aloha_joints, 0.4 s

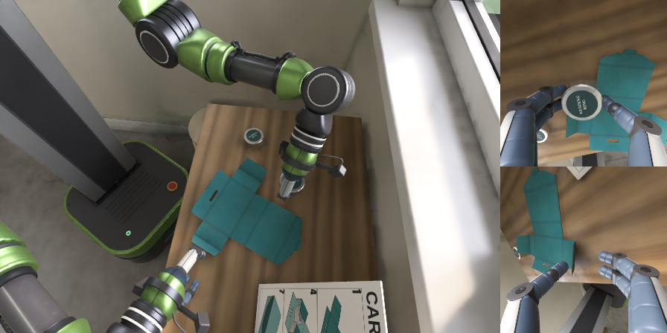R joints 3 28 60 71 -102 84, 603 -78 811, -9 51 -85, 14 -84 -52, 44, tips 0 -31 145, 12 30 146, -12 30 146. L joints 4 32 69 40 -97 98, 666 190 834, 1 0 -100, 10 -100 0, 46, tips 0 31 145, 12 -32 147, -12 -33 146. Torso joints 587. Base. Camera 734 -75 1380, -27 39 -88, 82 58 0
[0.067, 0.561, 1.200, 0.699, -1.687, 1.709, 0.37, 0.000, 0.031, 0.145, 0.012, -0.032, 0.147, -0.012, -0.033, 0.146, 0.057, 0.489, 1.048, 1.231, -1.773, 1.462, 0.35, 0.000, -0.031, 0.145, 0.012, 0.030, 0.146, -0.012, 0.030, 0.146, 0.587, 0.000, 0.000, 0.000]

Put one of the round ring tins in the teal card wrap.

[-0.109, 0.376, 1.502, 0.682, -1.674, 1.921, 0.25, 0.000, 0.022, 0.143, 0.012, -0.024, 0.145, -0.012, -0.024, 0.145, 0.057, 0.489, 1.047, 1.231, -1.772, 1.461, 0.35, 0.000, -0.031, 0.145, 0.012, 0.029, 0.146, -0.012, 0.029, 0.146, 0.587, 0.000, 0.000, 0.000]
